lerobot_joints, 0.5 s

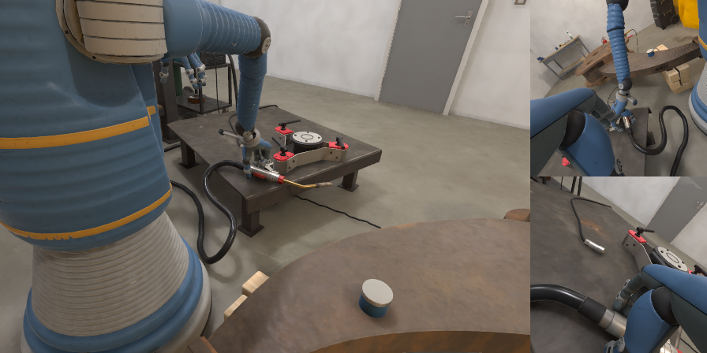R joints 88 -13 19 67 41 23 -49, 737 43 32, -1 3 -100, 98 19 -1, 68, tips 26 28 198, 42 121 200, 11 121 199, -19 65 107. L joints 144 29 -5 103 26 -42 -116, 589 373 426, 0 -1 -100, -29 96 0, 154, tips 26 17 196, 37 -167 198, 7 -168 200, -22 -169 194. Torso joints 21. Camera -244 -802 744, 68 53 -50, 63 -77 4
{"right_j1.pos": 88.0, "right_j2.pos": -12.7, "right_j3.pos": 19.2, "right_j4.pos": 67.3, "right_j5.pos": 40.6, "right_j6.pos": 23.0, "right_j7.pos": -48.7, "right_grip.pos": 44, "right_thumb_x.pos": 26.3, "right_thumb_y.pos": 27.9, "right_thumb_z.pos": 198.3, "right_index_x.pos": 41.6, "right_index_y.pos": 121.4, "right_index_z.pos": 199.7, "right_middle_x.pos": 10.8, "right_middle_y.pos": 121.4, "right_middle_z.pos": 199.5, "right_ring_x.pos": -18.5, "right_ring_y.pos": 64.6, "right_ring_z.pos": 106.5, "left_j1.pos": 143.6, "left_j2.pos": 29.3, "left_j3.pos": -5.2, "left_j4.pos": 102.7, "left_j5.pos": 26.2, "left_j6.pos": -42.2, "left_j7.pos": -115.9, "left_grip.pos": 100, "left_thumb_x.pos": 26.5, "left_thumb_y.pos": 17.4, "left_thumb_z.pos": 196.4, "left_index_x.pos": 37.0, "left_index_y.pos": -167.1, "left_index_z.pos": 198.5, "left_middle_x.pos": 7.0, "left_middle_y.pos": -167.7, "left_middle_z.pos": 199.6, "left_ring_x.pos": -22.0, "left_ring_y.pos": -168.6, "left_ring_z.pos": 193.7, "t1.pos": 21.1}

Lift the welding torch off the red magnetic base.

{"right_j1.pos": 87.4, "right_j2.pos": -12.3, "right_j3.pos": 19.8, "right_j4.pos": 67.0, "right_j5.pos": 39.2, "right_j6.pos": 23.8, "right_j7.pos": -47.9, "right_grip.pos": 38, "right_thumb_x.pos": 26.3, "right_thumb_y.pos": 33.4, "right_thumb_z.pos": 198.3, "right_index_x.pos": 41.5, "right_index_y.pos": 116.9, "right_index_z.pos": 199.7, "right_middle_x.pos": 10.8, "right_middle_y.pos": 116.9, "right_middle_z.pos": 199.5, "right_ring_x.pos": -18.5, "right_ring_y.pos": 64.5, "right_ring_z.pos": 106.9, "left_j1.pos": 143.6, "left_j2.pos": 29.3, "left_j3.pos": -5.2, "left_j4.pos": 102.7, "left_j5.pos": 26.2, "left_j6.pos": -42.3, "left_j7.pos": -115.8, "left_grip.pos": 100, "left_thumb_x.pos": 26.4, "left_thumb_y.pos": 17.3, "left_thumb_z.pos": 196.4, "left_index_x.pos": 37.1, "left_index_y.pos": -167.0, "left_index_z.pos": 198.5, "left_middle_x.pos": 7.1, "left_middle_y.pos": -167.6, "left_middle_z.pos": 199.6, "left_ring_x.pos": -22.1, "left_ring_y.pos": -168.5, "left_ring_z.pos": 193.7, "t1.pos": 21.2}
